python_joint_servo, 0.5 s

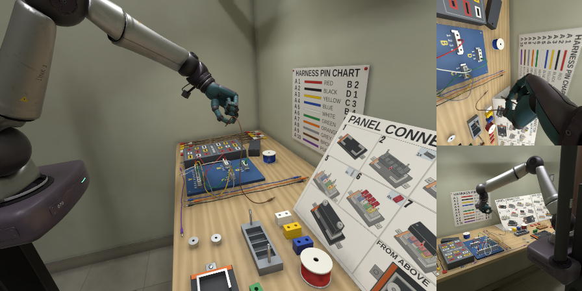R joints 2 40 43 84 -72 63 23, 614 135 236, 3 -67 -74, 88 36 -29, 0, tips 18 38 107, 19 54 108, 7 45 63, -10 43 56, -22 42 51. Torso joints 663. Base. Camera 482 -495 405, 13 93 -35, 98 -18 -12
arm.servo_j([0.031, 0.697, 0.744, 1.460, -1.254, 1.103, 0.406])
arm.gripper.move(0.000)
arm.move_thumb(0.018, 0.038, 0.107)
arm.move_index(0.019, 0.054, 0.108)
arm.move_middle(0.007, 0.045, 0.063)
arm.move_ring(-0.010, 0.043, 0.056)
arm.move_little(-0.022, 0.042, 0.051)
torso.move(0.663)
base.move(0.000, 0.000, 0.000)

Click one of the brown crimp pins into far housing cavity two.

arm.servo_j([-0.380, 1.115, 0.468, 1.022, -1.525, 1.342, 0.794])
arm.move_thumb(0.021, 0.057, 0.094)
arm.move_index(0.023, 0.037, 0.096)
arm.move_little(-0.021, 0.042, 0.051)
